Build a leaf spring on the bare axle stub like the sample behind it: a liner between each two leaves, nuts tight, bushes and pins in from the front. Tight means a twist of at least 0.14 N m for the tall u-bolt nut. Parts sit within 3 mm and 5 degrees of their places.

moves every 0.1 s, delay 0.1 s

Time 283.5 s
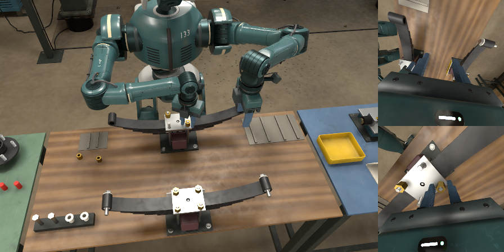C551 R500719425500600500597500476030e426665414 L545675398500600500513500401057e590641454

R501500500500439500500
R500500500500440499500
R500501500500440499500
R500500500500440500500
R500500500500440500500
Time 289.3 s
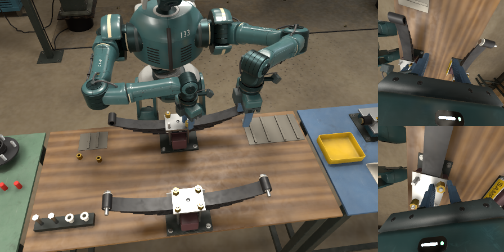C551 R500719425500600500564500423030e426665414 L545675398500600500513500401057e590641454

R500499500500440499500
R500500499499440500500
R500500500499440500500
R500500500500440500500
R500500500500440500500
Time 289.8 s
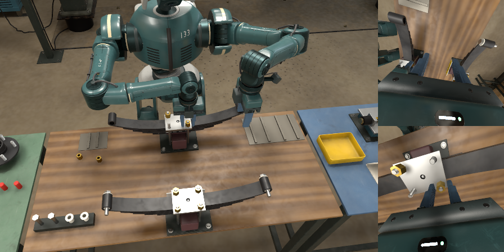C551 R500719425500600500598500520030e426665414 L545675398500600500513500401057e590641454

R500500500500440500500
R500500500500440499500
R500500500500440499500
R500500500500440500500
R500500500500440500500
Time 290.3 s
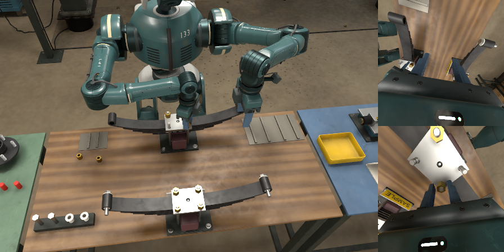C551 R500719425500600500528500596030e426666414 L545675398500600500513500401057e590641454

R500500500500440500500
R500500500500440500500
R500500500500439500500
R500500500500440500500
R500500500500440500500
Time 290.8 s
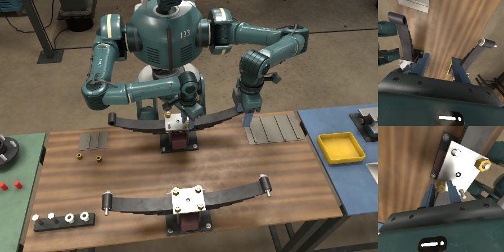C551 R500719425500600500427500569030e426666414 L545675398500600500513500401057e590641454

R500500500500440500500
R500500500500440500500
R500500500500440500500
R500500500500440500500
R500500500500440500500
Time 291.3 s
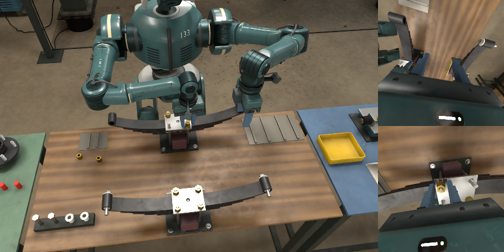C551 R500719425500600500405500468030e426666414 L545675398500600500513500401057e590641454

R500500500500443500470
R500500500500464500500
R500500500500486500500
hold
hold
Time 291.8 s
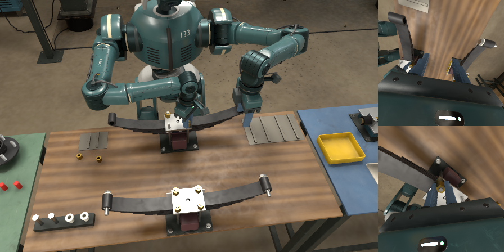C551 R500719425500600500445500417018e426666414 L545675398500600500513500401057e590641454

hold
R500500500500525500500
R500500500500549500500
R500500500500559500500
R500500500500559500500
R500500500500560500500
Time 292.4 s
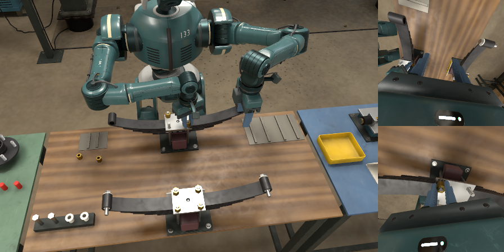C551 R500719425500600500409500458018e426666414 L545675398500600500513500401057e590641454

R500500500500561500500
R500500500500560500500
R500500500500560500500
R500500500500560500500e501498500
R500500500500560500500
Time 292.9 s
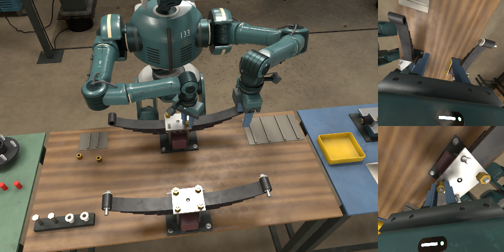C551 R500719425500600500421500561018e426666414 L545675398500600500513500401057e590641454

R500500500500560500500
R500500500500561500500
R500500500500561500500
R500500500500560500500
R500500500500560500500
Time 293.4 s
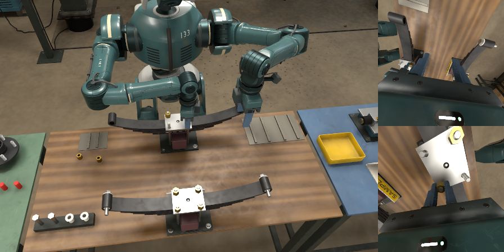C551 R500719425500600500518500598018e426666414 L545675398500600500513500401057e590641454

R500500500500560500500
R500500500500560500500
R500500500500560500500
R500500500500560500500
R500500500500560500500
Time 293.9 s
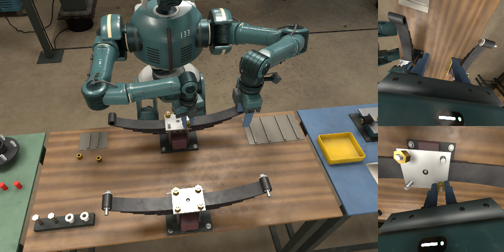C551 R500719425500600500596500530018e426666414 L545675398500600500513500401057e590641454

R500500500500561500500
R500500500500561500500
R500500500500560500500e499497499
R500500500500556500500
R500500500500536500500
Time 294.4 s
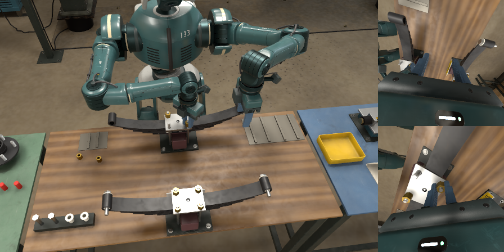C551 R500719425500600500570500429018e426666414 L545675398500600500513500401057e590641454

R500500500500514500514
R500500500500502500512
hold
hold
R500500500500496500500
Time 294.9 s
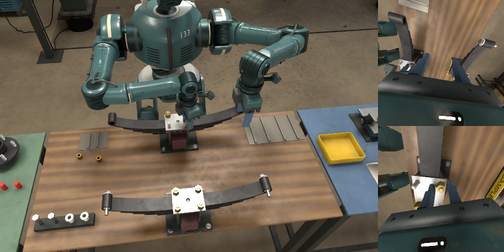C551 R500719425500600500544500410030e426665414 L545675398500600500513500401057e590641454

R500499500500476500500
R500499500500454500500
R500499500500442500500
R500500500500440500500
R500500500500440500500
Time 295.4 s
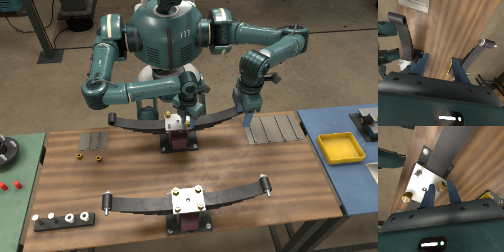C551 R500719425500600500585500447030e426665414 L545676398500600500513500401057e590641454

R500500500500440500500
R500500500500440500500
R500500500500440500500
R500500500500440500500
R500500500500440500500
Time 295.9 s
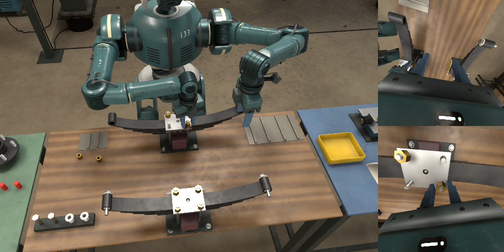C551 R500719425500600500586500550030e426665414 L545675398500600500513500401057e590641454

R500500500500440499500
R500500500501440499500
R500500500500440500500
R500500500500440500500
R500500500500439500500
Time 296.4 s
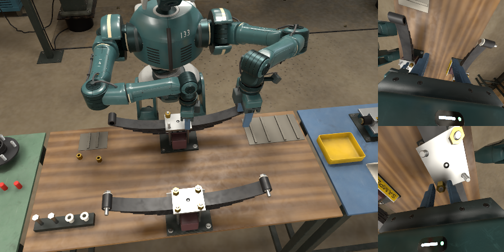C551 R500719425500600500496500600030e426666414 L545675398500600500513500401057e590641454

R500500499500439500500
R500500500500440500500
R500500500500440500500
R500500500500440499500
R500500500500440499500
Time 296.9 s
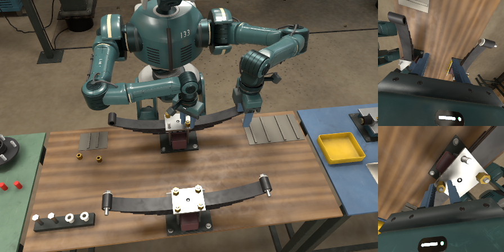C551 R500719425500600500409500542030e426666414 L545675398500600500513500401057e590641454

R500500500500440500500
R500500500500440500500
R500500500500440500500
R500500500500444500470
R500500500500464500500
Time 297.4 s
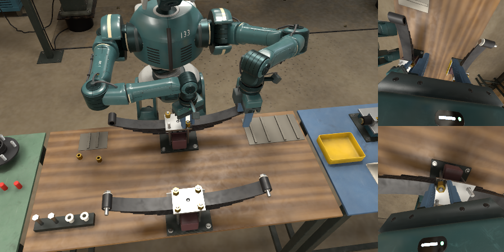C551 R500719425500600500421500439030e426666414 L545675398500600500513500401057e590641454

R500500500500486500500
hold
hold
hold
R500500500500524500500
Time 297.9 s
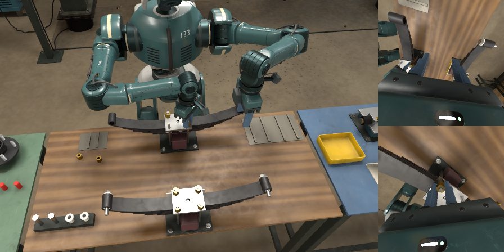C551 R500719425500600500444500417018e426666414 L545675398500600500513500401057e590641454

R500500500500549500500
R500500500500560500500
R500500500500560500500
R500500500500560500500
R500500500500560501500
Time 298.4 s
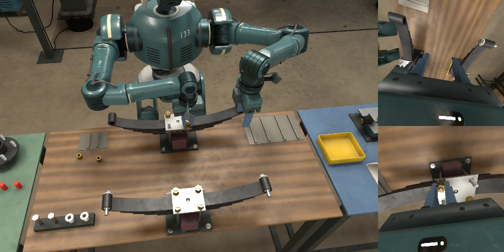C551 R500719425500600500400500490018e426666414 L545675398500600500513500401057e590641454

R500500500500560501500
R500500500500560500500
R500500500500560500500
R500500500500560500500
R500500500500560500500e501498500
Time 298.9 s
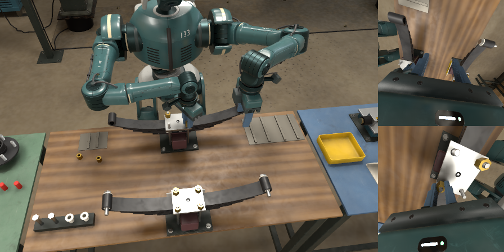C551 R500719425500600500445500584018e426666414 L545675398500600500513500401057e590641454

R500500500501560500500
R500500500501560500500
R500500500501561500500
R500500500500561500500
R500500500500560500500
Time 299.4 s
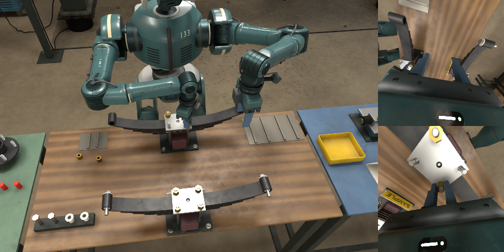C551 R500719425500600500549500587018e426666414 L545675398500600500513500401057e590641454

R500500500501560500500
R500500500501560500500
R500500500501560500500
R500500500501560500500
R500500500501560500500
